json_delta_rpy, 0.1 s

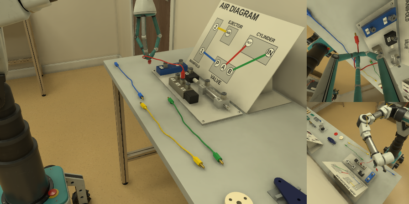R 535 -8 104, -6 -28 -96, 47 -86 22, 0, tips 0 -3 200, 5 5 201, -7 4 201. Base. Camera 162 -897 494, 35 78 -52, 91 -41 0

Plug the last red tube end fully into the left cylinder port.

{"arm": {"position": {"x": -0.3, "y": 3.2, "z": -3.1}, "rotation": {"roll": 0.6, "pitch": -0.1, "yaw": 6.3}, "grip": 0.12}}
